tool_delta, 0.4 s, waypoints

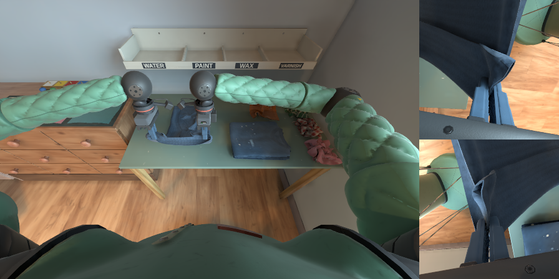R -19 451 368, 0 98 -17, 0 17 98, 4. L -230 453 368, -1 98 -17, 0 -17 -98, 4. Base. Head 0 52. Camera 1480, 0 79 61, 100 0 0

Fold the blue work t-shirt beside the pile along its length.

R502537493499500500496 L499461493501500500496 B500500500
